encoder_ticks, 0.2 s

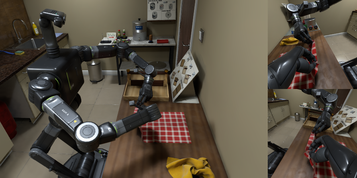R joints 70 35 -73 76 120 -77 -40, 442 -90 129, -46 13 -88, 15 99 7, 0, tips 16 44 122, 23 59 124, 6 56 124, -10 43 55, -22 42 50. L joints 85 35 -100 81 137 -59 -43, 437 64 126, -44 -17 -88, -23 97 -7, 0, tips 16 -42 123, 24 -55 125, 7 -54 124, -10 -43 56, -22 -42 50. Torso joints 330. Base. Camera 537 -876 833, -11 84 -54, 99 11 -4
2840,2441,1215,2907,3411,1170,1591,0,16,44,122,23,59,124,6,56,124,-10,43,55,-22,42,50,3013,2452,915,2965,3603,1376,1562,0,16,-42,123,24,-55,125,7,-54,124,-10,-43,56,-22,-42,50,330,0,0,2048

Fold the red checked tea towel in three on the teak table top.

2841,2441,1215,2906,3411,1169,1590,0,17,52,119,22,53,122,6,52,122,-11,43,56,-21,42,50,3013,2451,915,2964,3603,1375,1561,0,16,-54,118,22,-48,122,6,-49,122,-11,-43,56,-21,-41,51,330,0,0,2048
